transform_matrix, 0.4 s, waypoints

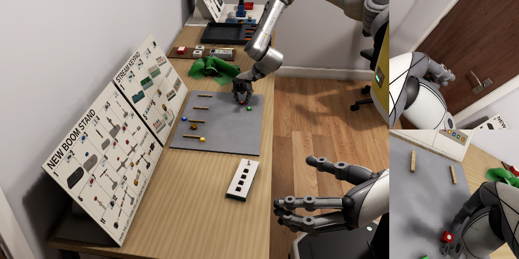R 496 -399 28, 0 0 -100, 80 -60 0, 12, tips 15 30 134, 17 71 136, 7 47 81, -11 43 71. L 439 465 388, 84 -51 -20, -50 -86 10, 104, tips 9 10 133, 25 -112 135, 6 -113 135, -11 -113 131. Base. Camera 558 898 794, 9 -81 -58, -100 -8 -3
right matrix: 0.596 0.803 0.000 0.496 0.803 -0.596 0.002 -0.399 0.002 -0.001 -1.000 0.028; gripper: 0.012; thumb: 0.015 0.030 0.134; index: 0.017 0.071 0.136; middle: 0.007 0.047 0.081; ring: -0.011 0.043 0.071
left matrix: 0.223 -0.498 0.838 0.439 -0.013 -0.861 -0.508 0.465 0.975 0.102 -0.199 0.388; gripper: 0.104; thumb: 0.009 0.010 0.133; index: 0.025 -0.112 0.135; middle: 0.006 -0.113 0.135; ring: -0.011 -0.113 0.131
base: 0.000 0.000 0.000

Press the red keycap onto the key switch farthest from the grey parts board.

right matrix: 0.596 0.803 0.001 0.496 0.803 -0.596 0.000 -0.399 0.001 0.001 -1.000 0.024; gripper: 0.009; thumb: 0.016 0.034 0.134; index: 0.016 0.068 0.136
